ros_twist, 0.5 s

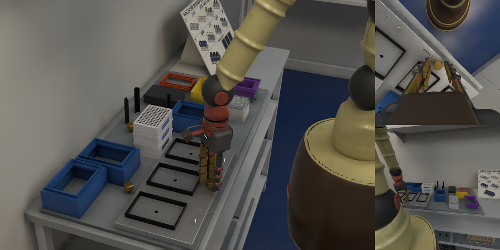R 439 101 927, 0 0 -100, -52 85 0, 39. Base. Camera 443 1133 1752, 5 -84 -53, -100 -8 3

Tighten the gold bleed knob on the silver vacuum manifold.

twist: {linear: {x: 0.002, y: 0.000, z: -0.003}, angular: {x: -0.01, y: 0.00, z: 1.92}}
gripper: {position: 0.039}
cmd_vel: {linear: {x: 0.000, y: 0.000}, angular: {z: 0.000}}
